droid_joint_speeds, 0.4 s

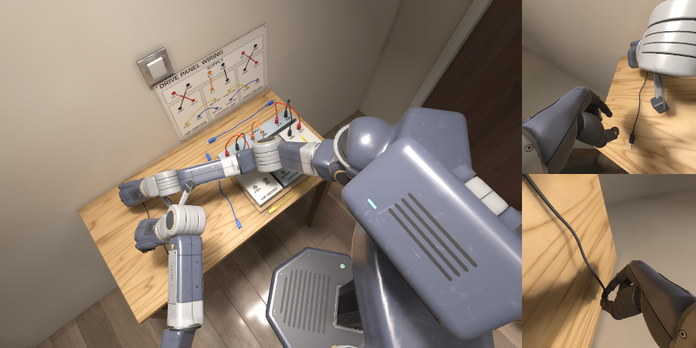R joints 19 54 -61 56 14 -42 -18, 732 -164 38, 47 -48 -74, 72 70 1, 1, tips 15 34 124, 16 57 126, 6 44 68, -10 40 60, -21 40 55. L joints 9 75 -78 86 34 -94 71, 549 -6 148, 5 9 -99, -100 -5 -5, 11, tips 15 -29 124, 15 -65 125, 7 -43 74, -10 -40 66, -21 -39 59. Torso joints 553. Base. Camera 209 147 957, 12 -44 -89, -98 -20 -3

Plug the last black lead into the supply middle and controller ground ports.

[0.17, 0.01, 0.24, 0.24, 0.43, -0.53, 0.08, 1.00, 0.000, 0.000, 0.000, 0.000, 0.002, 0.002, 0.000, 0.000, -0.006, 0.000, 0.002, -0.004, -0.001, 0.003, -0.006, -0.35, 0.00, -0.27, -0.41, -0.10, -0.14, -0.20, 0.89, 0.000, 0.000, 0.000, 0.000, 0.000, 0.000, 0.000, 0.000, 0.000, 0.000, 0.000, 0.000, 0.000, 0.000, 0.000, 0.000, 0.000, 0.000, 0.000]
